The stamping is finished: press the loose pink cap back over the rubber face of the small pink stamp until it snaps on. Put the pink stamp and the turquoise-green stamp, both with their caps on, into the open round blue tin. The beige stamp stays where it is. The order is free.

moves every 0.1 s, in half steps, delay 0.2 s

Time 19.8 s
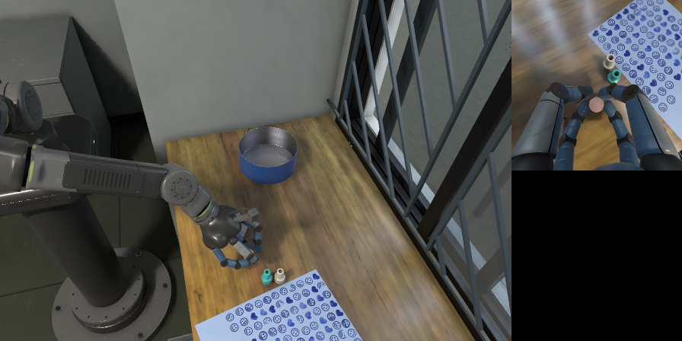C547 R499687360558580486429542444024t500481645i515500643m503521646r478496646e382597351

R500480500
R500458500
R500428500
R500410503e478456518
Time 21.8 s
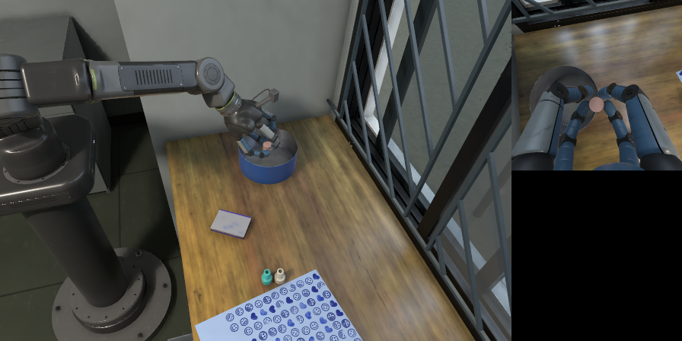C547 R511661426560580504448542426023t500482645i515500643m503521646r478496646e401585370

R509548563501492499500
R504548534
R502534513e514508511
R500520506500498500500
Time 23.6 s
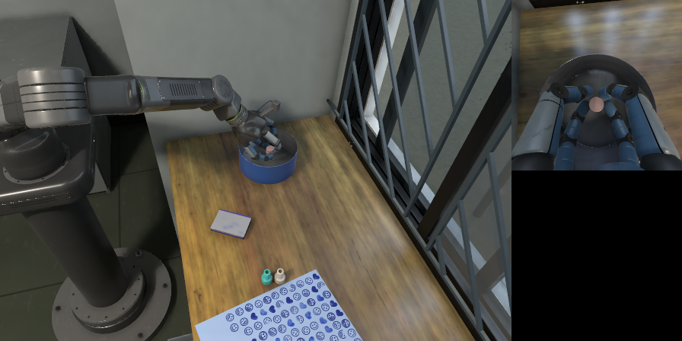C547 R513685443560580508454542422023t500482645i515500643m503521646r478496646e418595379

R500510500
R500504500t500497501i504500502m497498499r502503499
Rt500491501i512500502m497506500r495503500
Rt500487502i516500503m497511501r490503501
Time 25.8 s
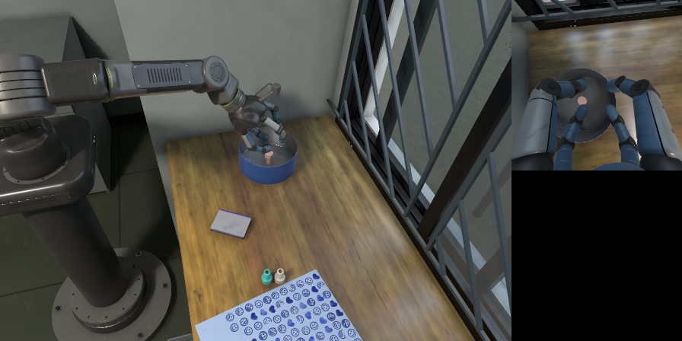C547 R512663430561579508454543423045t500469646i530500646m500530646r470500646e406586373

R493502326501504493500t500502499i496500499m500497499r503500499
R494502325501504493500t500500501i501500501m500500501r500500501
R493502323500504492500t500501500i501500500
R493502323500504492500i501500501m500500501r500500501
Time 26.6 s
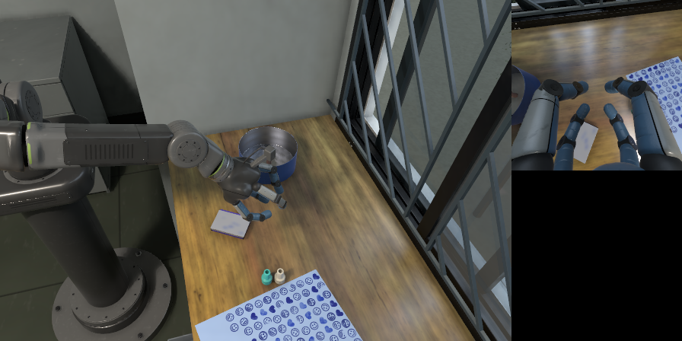C547 R510663375568574506455548425038t500472646i527500646m500527646r473500646e382595352

R496548387e479552475
R498564424i502500501e495528490
R499568458500502497500e506512497
R498562479
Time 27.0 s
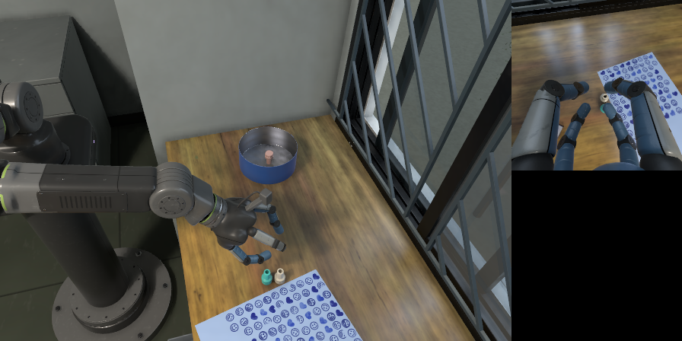C547 R510668353570571505455550426038t500473647i527500647m500527646r473500647e376606346

R498542493
hold
R500508500
hold
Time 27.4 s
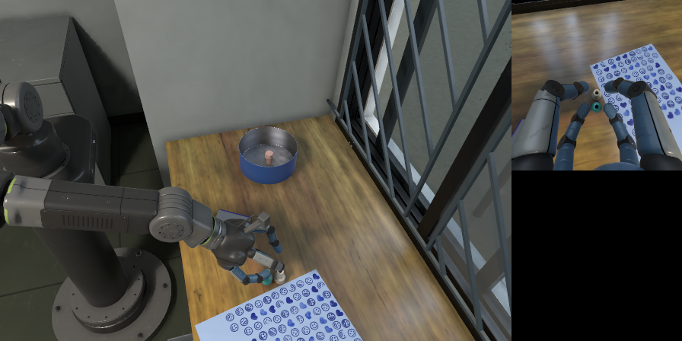C547 R509677349571571505455550426038t500473647i527500647m500527647r473500647e377608345

hold
R500510500
R500520500
R500532500
R500538500e511502502
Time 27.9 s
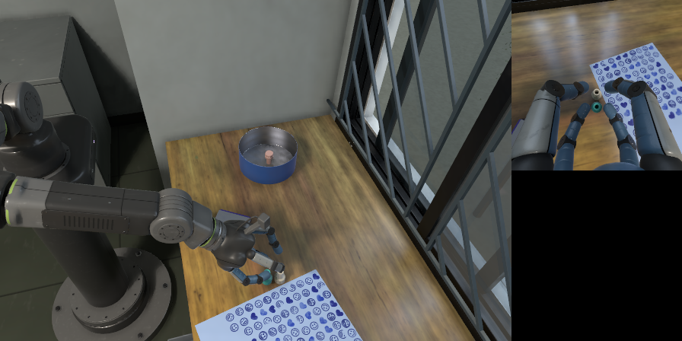C547 R509678349571571505455550426038t500473647i527500647m500527647r473500647e377609345

R500538500e514494505
R500536500e516490507
R500528500
R500522500
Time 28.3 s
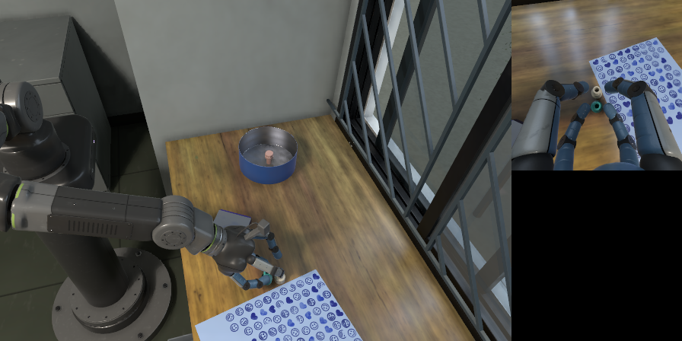C547 R509683349571571505455550426038t500473647i527500647m500527647r473500647e378609345

hold
R500508500
hold
hold
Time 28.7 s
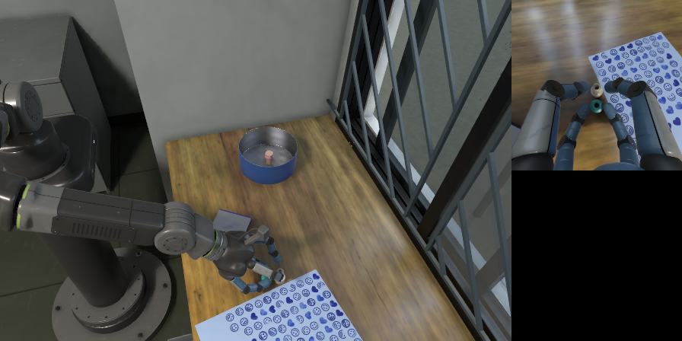C547 R509687349571571505455550426038t500473647i527500647m500527647r473500647e380609346

Rt500503500i497500500m500497500r503500500
Rt500509500i492500500m500492500r509500500
Rt500507500i493500500m500493500r507500500
Rt500505498i494500498m500493498r507500498
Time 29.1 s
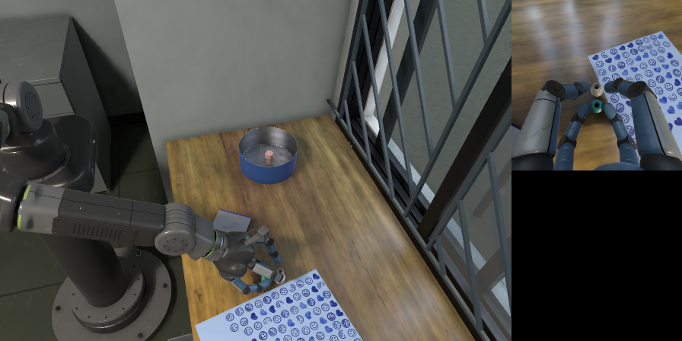C547 R509687349571571505455550426035t500474647i526500647m500526647r474500647e380609346

Rt500502500i498500500m500498500r502500500
Rt500504500i496500500
Rm500501500r499500500
Rt500500499i499500500m500498499r502500499
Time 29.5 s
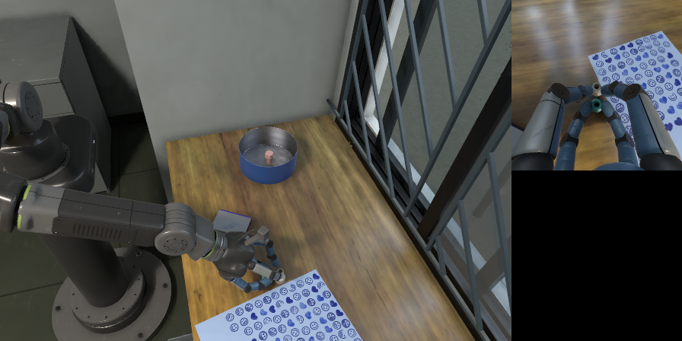C547 R509687349571571505455550426023t500482647i520500646m500520647r480500647e380609346

Rt500502498i496500498m500493497r507500497
Rt500503498i494500497m500491497r509500497
Rm499492497r508501497
Ri497500498
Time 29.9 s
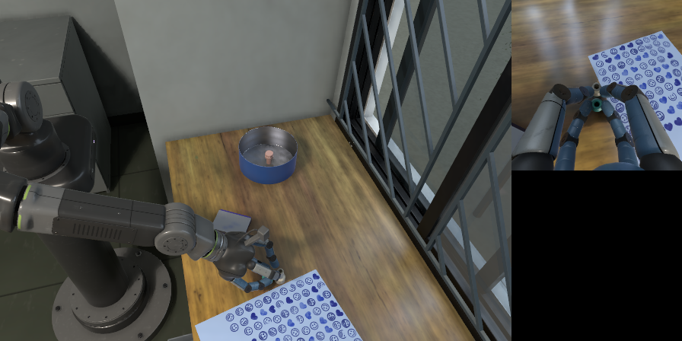C547 R509687349571571505455550426018t500484645i516500646m501518646r482499646e380609346

hold
hold
hold
hold
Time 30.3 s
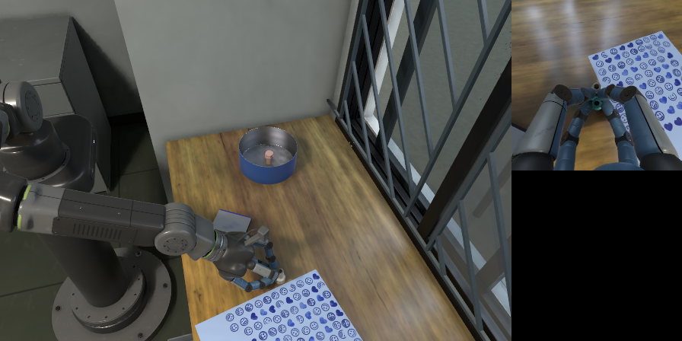C547 R509687349571571505455550426014t500486644i513500643m503516645r484497645e380609346

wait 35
R497502500
hold
hold
R497502500
hold
hold
hold
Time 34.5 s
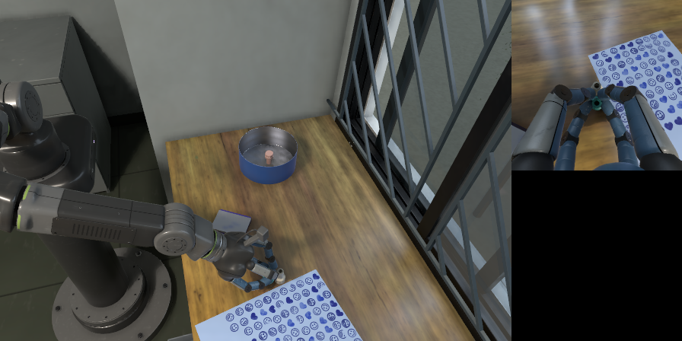C547 R509688349571571505455550426014t500486644i513500643m503516645r484497645e380609346

R500480500
R500456500
R500428500
R500408503
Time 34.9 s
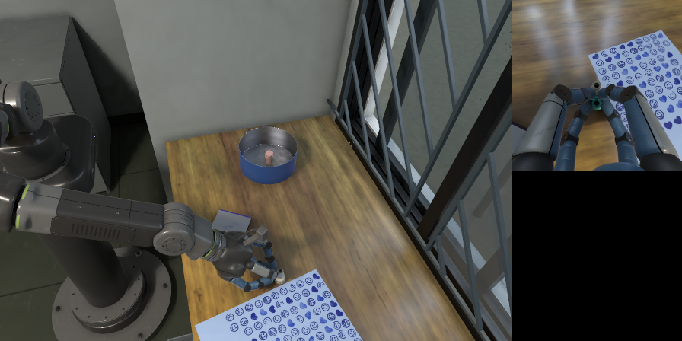C547 R509685349571571505455550426013t500486644i513500643m503516645r484497645e379608346

R500398506
R501394517e486454515
R504404542
R508420573500498500500
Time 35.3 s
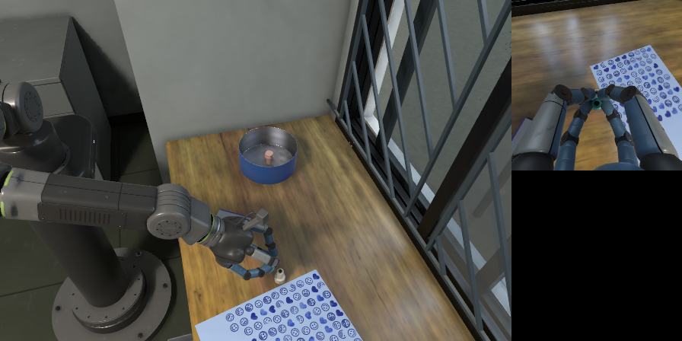C547 R509672350571571505455550426013t500486644i513500643m503516645r484497645e376605346

R512448610
R516472638500496500500
R518490656e550422563
R518500662500496500500e559422575
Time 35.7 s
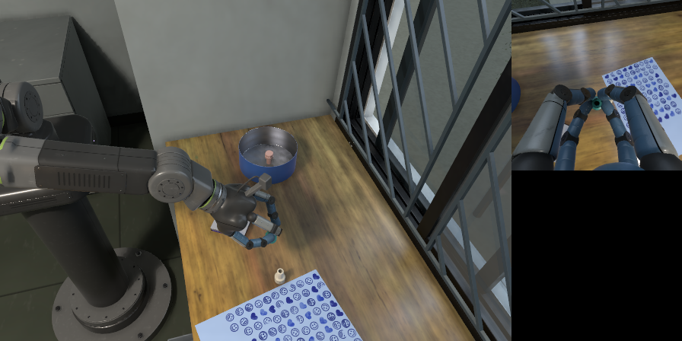C547 R511660365571571505456550426013t500486644i513500643m503516645r484497645e378593352

R517504666500496500500e564426584
R517506666500496500500e564436587
R517506666500496500500e566448587
R517504666500496500500e565462583
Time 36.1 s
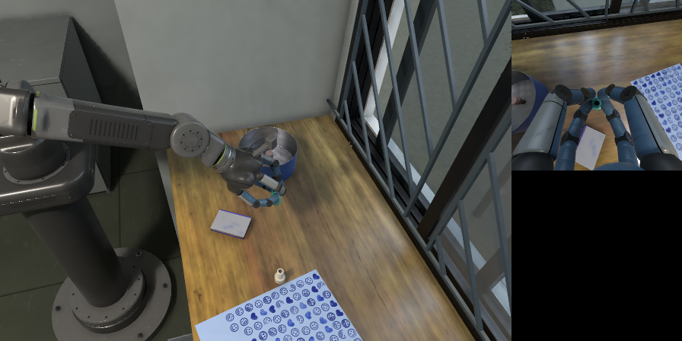C547 R513660387571570506457550425013t500486644i513500643m503516645r484497645e385584361

R517504666500496500500e565476577
R517504666500496500500e567488571
R518506665500496500500e569500567
R516508661e569510564
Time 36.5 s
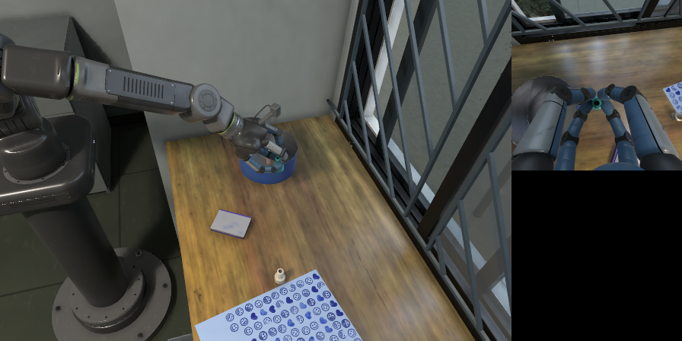C547 R516661414570571508459550424013t500486644i513500643m503516645r484497645e396577374

R513522635500498500500e565520553
R509538604500498500500e558526541
R506548563e546530524
R504550537e536528512
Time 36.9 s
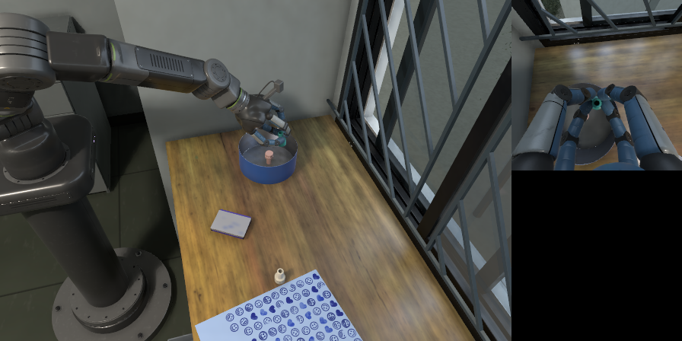C547 R519663438570571509460550423013t500486644i513500643m503516645r484497645e407577384

R502536516
R500520506
hold
hold
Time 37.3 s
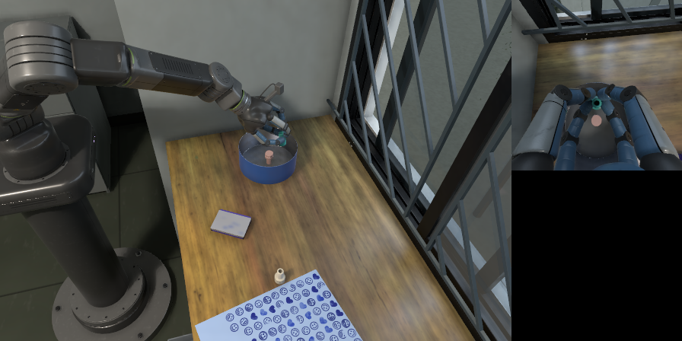C547 R520670444570571509460550423013t500486644i513500643m503516645r484497645e413582387

hold
hold
R500520500500500506500
R501540501500500508500
R501560501499500510500
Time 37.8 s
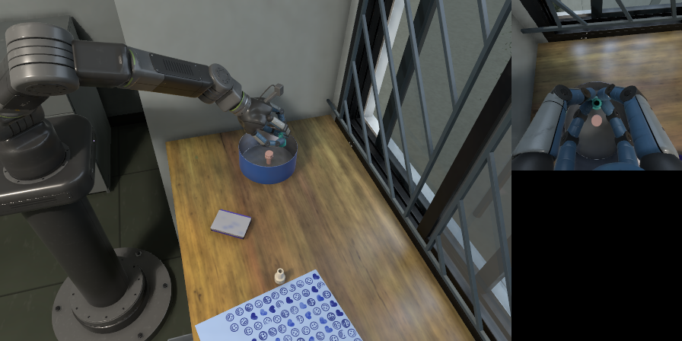C547 R520671444570571509460550423013t500486644i513500643m503516645r484497645e414582387

R503566500
R500566500
R500560500
R500546500
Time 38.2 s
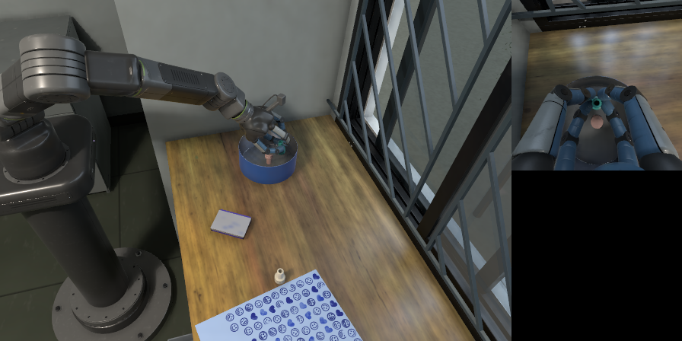C547 R520680444567574509458548423013t500486644i513500643m503516645r484497645e417587387

R500534500e511516502
R500520500e507508504
R500510500m497496498
Rt500497501i503500501m497499499r501503499
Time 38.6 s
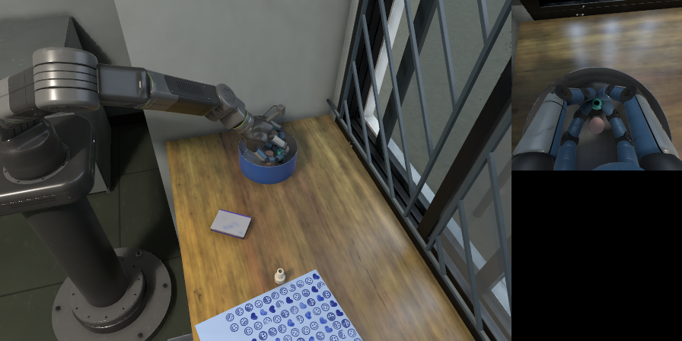C547 R520687444567574509458547423013t500486644i513500643m503516645r484497645e420592386

Rt500491502i510500503m497506501r494503501
Rt500488502i513500503m497510501r490502501
Rt500490501i511500502m498510501r490502501
Ri507500501m499508501r492501501
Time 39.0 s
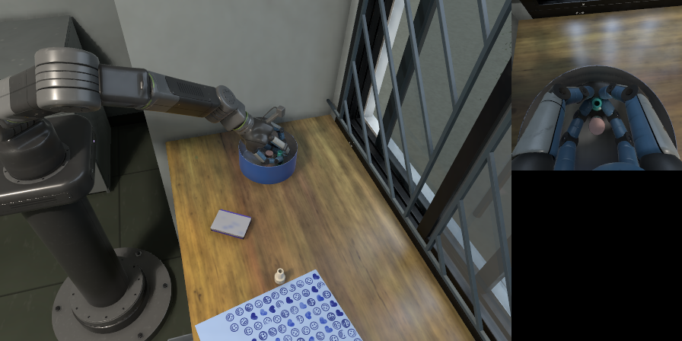C547 R520688444567574509458547423022t500481646i518500645m501519646r481499646e421592387

Rm499507501r493501501
Rm500502500
Rr499500500
Rm500499500r501500500
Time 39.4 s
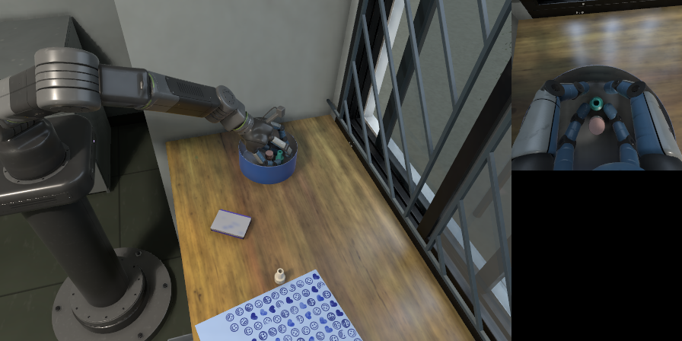C547 R520688444567574509458547423039t500473646i527500646m500528646r472500646e421592387

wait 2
R500480500
R500460500
R500436500
R499422501
R499414501
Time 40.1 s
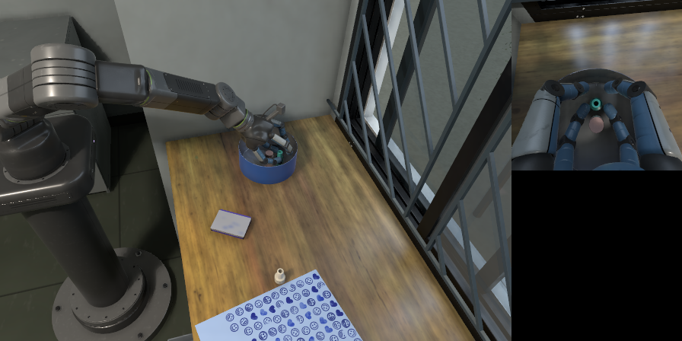C547 R520683444567574509458547423038t500473646i527500646m500527646r473500646e419589387

R497410500t500498500i502500500m500501500r499500500
R490412499e458452504
R479412496t500497500i503500500m500503500r497500500e451448503
R454416493500500497500t500492500i508500500m500508500r492500500
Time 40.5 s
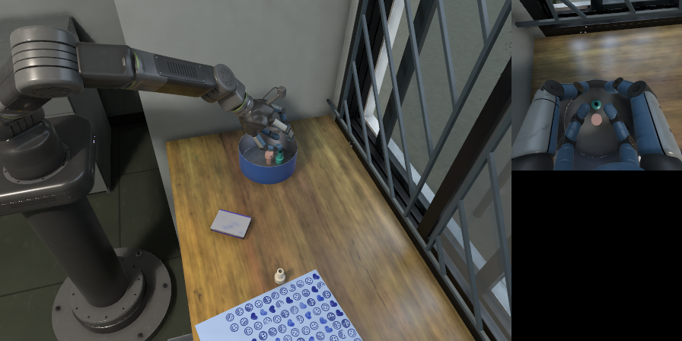C547 R520671444567574509458547423039t500472646i528500646m500528646r472500646e415583387

R429418491501500496500t500497500i503500500m500503500r497500500
R410424487500500494500t500494500i507500500m500507500r493500500
R403432486500500494500t500498500i503500500m500503500r497500500
R413448487501500496500t500492500i508500500m500508500r492500500
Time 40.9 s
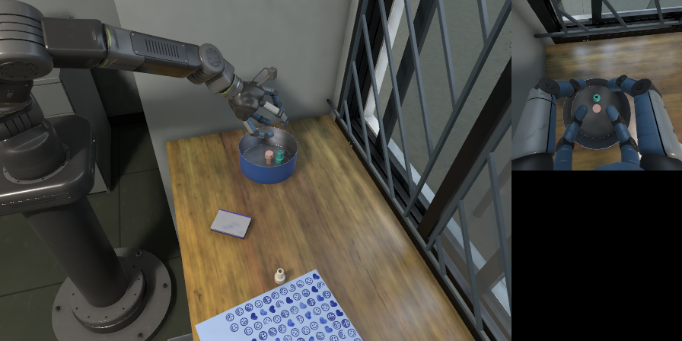C547 R510656443568572509459549423051t500466646i533500647m500533646r467500647e401571388

R433464489t500488500i512500500m500512500r488500500e417450518
R459480494501500499500t500484500i516500500m500516500r484500500e447470516
Rt500483500i518500500m500518500r482500500
Rt500488500r486500500
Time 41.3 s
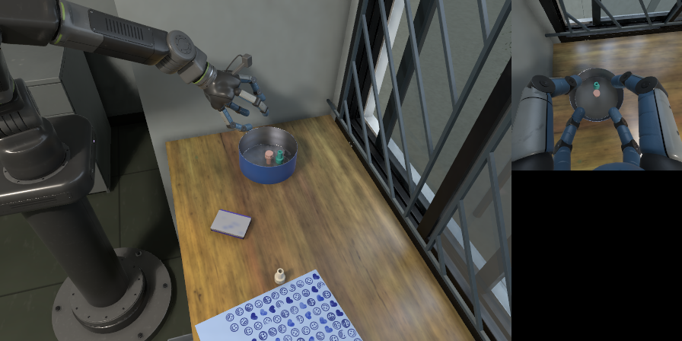C547 R499648441570571510460550423075t500453646i545500647m500545646r455500647e387562390

Ri508500500m500508500
hold
hold
hold
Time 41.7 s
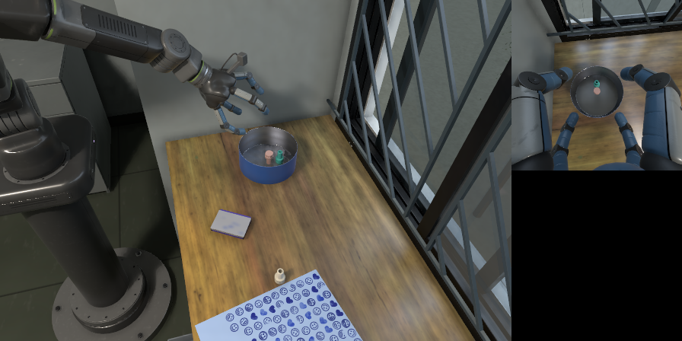C547 R498648441570571510460550423099t500442647i558500647m500557647r442500647e385561391

hold
hold
hold
hold
